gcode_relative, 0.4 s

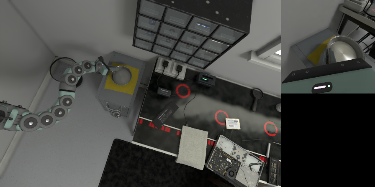R 451 -512 683, 20 -77 -61, -82 -47 33, 7. Base. Camera -21 -520 1719, 25 -14 -96, -10 -99 12

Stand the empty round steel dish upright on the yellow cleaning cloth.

G91 G1 X-0.9 Y-2.8 Z-4.2 A0.0 B0.0 C0.0 S0.0
